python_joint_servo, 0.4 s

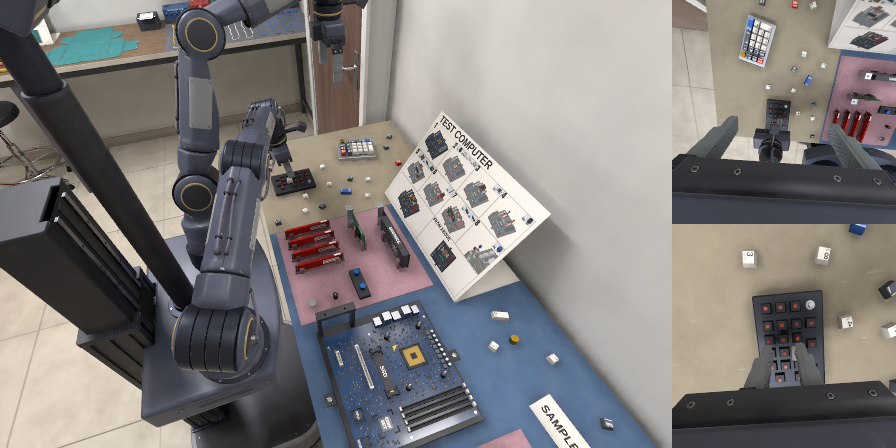R joints -69 87 4 32 -22 77 76, 315 385 51, 19 0 -98, -1 -100 0, 28. L joints -3 18 -8 54 -18 106 -10, 460 362 372, 0 0 -100, 0 -100 0, 110. Torso joints 505. Base. Camera 189 -512 770, 20 64 -74, 95 -32 -2
right.servo_j([-1.200, 1.527, 0.065, 0.561, -0.378, 1.339, 1.330])
right.gripper.move(0.028)
left.servo_j([-0.055, 0.311, -0.142, 0.940, -0.320, 1.851, -0.176])
left.gripper.move(0.110)
torso.move(0.505)
base.move(0.000, 0.000, 0.000)

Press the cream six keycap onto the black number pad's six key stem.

right.servo_j([-1.200, 1.530, 0.064, 0.557, -0.377, 1.339, 1.329])
left.servo_j([-0.055, 0.312, -0.142, 0.939, -0.320, 1.851, -0.176])
